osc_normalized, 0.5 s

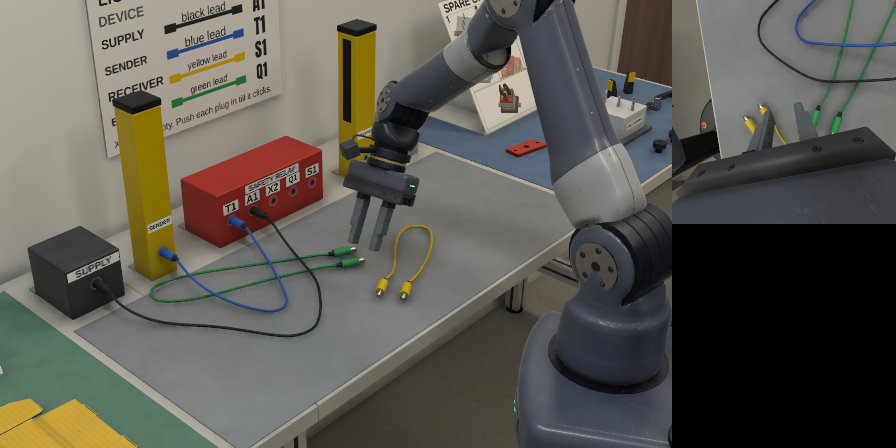R 449 -170 878, 17 42 -89, 92 -38 0, 31. Base. Camera 147 1142 1660, 23 -84 -49, -97 -25 -1

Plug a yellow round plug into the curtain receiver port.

[-0.174, 0.095, -0.144, 0.001, -0.005, 0.462, 0.44, 0.000, 0.000, 0.000]
